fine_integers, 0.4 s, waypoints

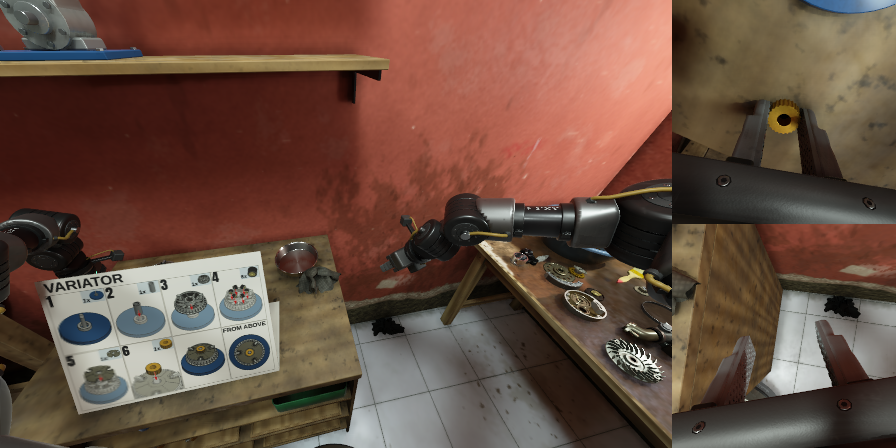R 607 -94 103, 39 31 -87, 63 -78 0, 55. L 424 753 14, 0 0 -100, -79 -62 0, 27. Base. Camera 135 12 622, 77 11 -63, 14 -99 0
60708,-9425,10322,-27131,-9604,-7275,5505,42443,75268,1402,-28211,13739,12,2668,0,0,0

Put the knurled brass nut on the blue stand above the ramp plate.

60727,-9437,10307,-27131,-9602,-7270,5505,42473,75296,3521,-28281,13619,14,0,-1,-1,1
